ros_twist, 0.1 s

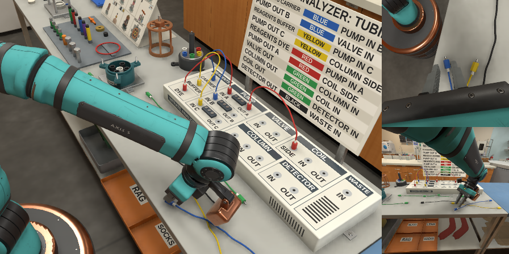R 440 -367 51, -16 48 -86, 95 31 0, 24. Camera 105 -848 769, 48 59 -65, 78 -63 0

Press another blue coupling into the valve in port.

twist: {linear: {x: -0.001, y: 0.006, z: -0.004}, angular: {x: 0.00, y: 0.00, z: 0.00}}
gripper: {position: 0.024}
